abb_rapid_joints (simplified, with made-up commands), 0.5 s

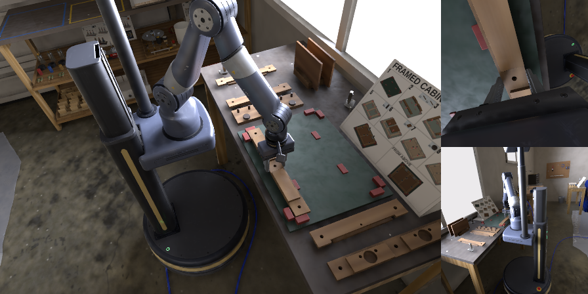R joints 49 39 103 0 37 -138, 317 -293 35, 0 -1 -100, -100 1 0, 49. Torso joints 488. Base. Camera 12 -859 846, 14 66 -74, 94 -32 -10
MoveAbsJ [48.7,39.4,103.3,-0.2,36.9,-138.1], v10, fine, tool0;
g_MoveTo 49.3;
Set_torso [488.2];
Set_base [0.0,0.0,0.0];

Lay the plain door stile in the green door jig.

MoveAbsJ [49.1,39.3,103.6,-0.2,36.8,-138.4], v10, fine, tool0;
g_MoveTo 39.7;
Set_base [0.1,-0.1,0.0];
